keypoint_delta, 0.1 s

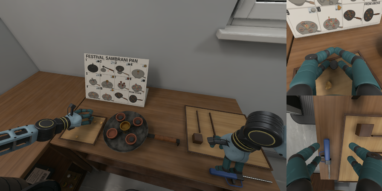R 300 479 143, 0 100 0, 17 0 99, 66, tips 19 -41 132, 19 41 131, -19 41 131, -19 -41 131. L -311 541 387, 38 55 74, 89 0 -45, 0, tips 19 6 131, 19 -6 132, -19 -19 131, -19 17 131. Base. Head 12 45. Camera 584, 0 71 71, 100 0 0

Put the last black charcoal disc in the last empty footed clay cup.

R500500500499500496501500504t500500500i500500500m500501500r500499500 L500497500t500496499i500506497m500504499r500496499 B500500500
